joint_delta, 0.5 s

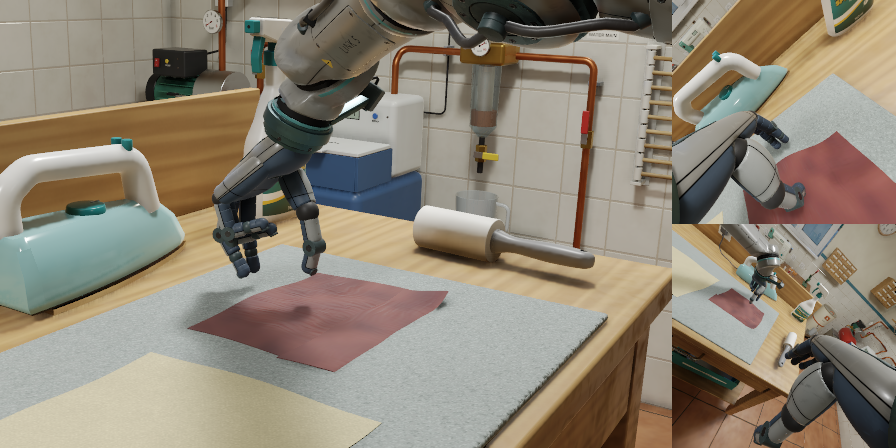R joints 144 40 64 125 82 64 -142, 433 0 1119, 0 0 -100, 88 48 0, 93, tips 15 -10 122, 21 103 119, 4 105 123, -13 105 119, -28 101 98. L joints 107 40 48 56 80 66 -144, 689 383 923, -16 -13 -98, -78 -59 21, 60, tips 15 -10 122, 24 -85 123, 6 -85 122, -9 -31 78, -19 -32 71. Torso joints 816. Camera -117 665 1197, 89 -38 -26, -39 -92 2

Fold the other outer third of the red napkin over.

L540488442572396532792511t500506500i500495500m500494500r500500499l501500499
